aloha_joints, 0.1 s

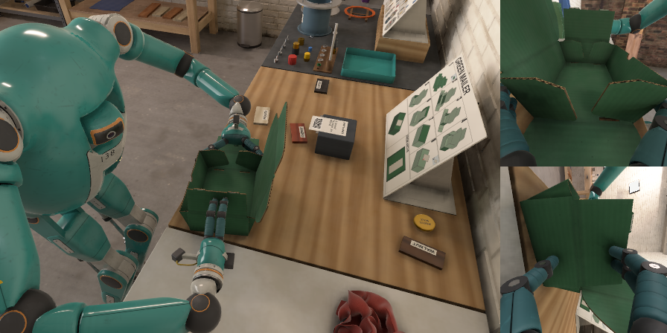R joints 44 50 -23 81 138 -77 -90, 470 -141 87, -13 99 -10, -1 10 99, 77, tips 0 -47 145, 12 45 146, -12 49 146. L joints 34 54 -30 102 128 -46 7, 441 87 38, 11 -97 -22, -99 -12 0, 126, tips 0 100 127, 12 -99 131, -12 -100 131. Torso joints 431. Base. Camera 631 -620 742, -14 71 -70, 98 20 1
[0.594, 0.937, -0.521, 1.786, 2.230, -0.807, 0.124, 1.00, 0.000, 0.100, 0.127, 0.012, -0.099, 0.131, -0.012, -0.100, 0.131, 0.761, 0.873, -0.399, 1.421, 2.405, -1.344, -1.566, 0.61, 0.000, -0.047, 0.145, 0.012, 0.045, 0.146, -0.012, 0.049, 0.146, 0.431, 0.000, 0.000, 0.000]

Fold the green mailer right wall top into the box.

[0.604, 0.933, -0.524, 1.773, 2.235, -0.828, 0.118, 1.00, 0.000, 0.083, 0.138, 0.012, -0.085, 0.141, -0.012, -0.088, 0.140, 0.750, 0.873, -0.396, 1.437, 2.402, -1.327, -1.563, 0.60, 0.000, -0.047, 0.145, 0.012, 0.045, 0.146, -0.012, 0.045, 0.146, 0.431, 0.000, 0.000, 0.000]
